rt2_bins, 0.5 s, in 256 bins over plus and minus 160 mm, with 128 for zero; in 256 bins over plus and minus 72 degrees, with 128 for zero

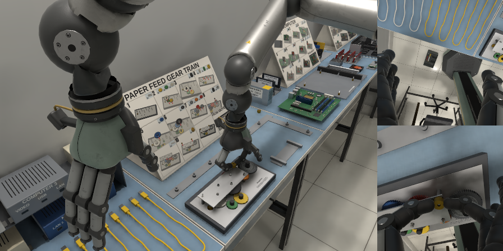R 451 -71 854, 0 0 -100, -45 -89 0, 11, tips 0 -17 128, 23 87 140, 0 12 130, -23 87 140. L 474 341 1120, 0 0 -100, 0 -100 0, 126, tips 0 76 145, 23 -74 147, 0 -74 147, -23 -74 147. Base. Camera 233 533 1426, 44 -71 -55, -87 -49 -5

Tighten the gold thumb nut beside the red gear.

0 128 128 128 128 128 128 213 128 123 129 128 128 128 128 136 130 128 128 128 128 128 128 128 128 128 0 128 128 128 128 128 128 128 128 128 128 128 128 128 128 128
